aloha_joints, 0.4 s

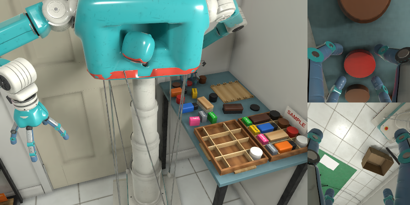R joints 37 70 -35 125 -100 98 146, 354 -333 328, 0 0 -100, 0 100 0, 126, tips 0 -73 123, 72 0 123, 0 72 123, -72 0 123. L joints -50 45 -85 78 -69 -46 1, -360 301 19, -1 -1 -100, 58 81 -1, 65, tips 0 39 123, 40 0 123, 0 -39 123, -39 0 123. Torso joints 656. Base. Camera 918 -69 864, -79 10 -61, 12 99 0
[-0.877, 0.784, -1.475, 1.360, -1.196, -0.807, 0.011, 0.52, 0.000, 0.039, 0.123, 0.040, 0.000, 0.123, 0.000, -0.039, 0.123, -0.039, 0.000, 0.123, 0.640, 1.225, -0.618, 2.185, -1.751, 1.712, 2.545, 1.00, 0.000, -0.073, 0.123, 0.072, 0.000, 0.123, 0.000, 0.072, 0.123, -0.072, 0.000, 0.123, 0.656, 0.000, 0.000, 0.000]

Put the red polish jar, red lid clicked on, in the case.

[-0.867, 0.765, -1.472, 1.327, -1.197, -0.793, 0.021, 0.52, 0.000, 0.039, 0.123, 0.040, 0.000, 0.123, 0.000, -0.039, 0.123, -0.040, 0.000, 0.123, 0.640, 1.225, -0.618, 2.186, -1.751, 1.712, 2.546, 1.00, 0.000, -0.073, 0.123, 0.072, 0.000, 0.123, 0.000, 0.072, 0.123, -0.072, 0.000, 0.123, 0.656, 0.000, 0.000, 0.000]
